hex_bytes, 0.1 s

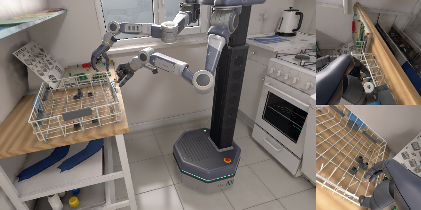R -347 358 1083, 0 100 0, -93 0 -36, 40, tips 15 19 124, 24 74 126, 6 74 126, -10 40 66, -21 39 60. L -233 415 988, -65 72 -25, 36 0 -93, 26, tips 15 -18 124, 15 -75 125, 7 -43 74, -10 -40 66, -21 -39 59. Base. Camera 1328, -3 50 87, 100 6 0

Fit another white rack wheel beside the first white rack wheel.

80080080080080080094B8008008008008008008008008008008008008008008007D6801825800800800BB2800800800800800800800800800800800800800800800800800800
